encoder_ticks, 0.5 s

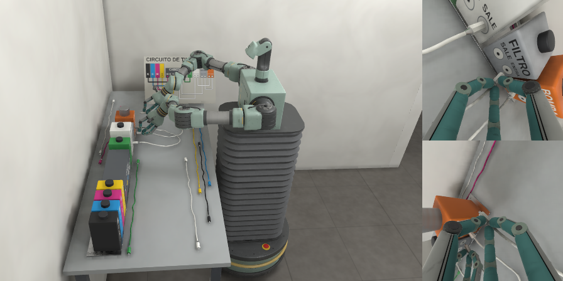R joints 90 51 -100 114 68 -78 -83, 599 -255 93, 64 0 -77, -77 0 -64, 11, tips 0 -22 147, 8 -3 145, -8 -3 145. L joints 86 -3 -102 80 74 -91 -60, 620 -100 57, 64 0 -77, 77 0 64, 9, tips 0 20 147, 8 -1 144, -9 -1 144. Torso joints 345. Base. Camera 477 1646 1181, -11 -82 -56, -99 10 4
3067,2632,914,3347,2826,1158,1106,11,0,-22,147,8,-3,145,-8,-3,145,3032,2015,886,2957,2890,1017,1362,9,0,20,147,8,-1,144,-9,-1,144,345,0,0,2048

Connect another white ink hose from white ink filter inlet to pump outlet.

3067,2631,914,3344,2827,1159,1104,7,0,-22,148,-4,-4,139,5,-5,138,3028,2010,893,2914,2885,1043,1319,0,0,20,147,-5,1,138,3,1,138,345,0,0,2048
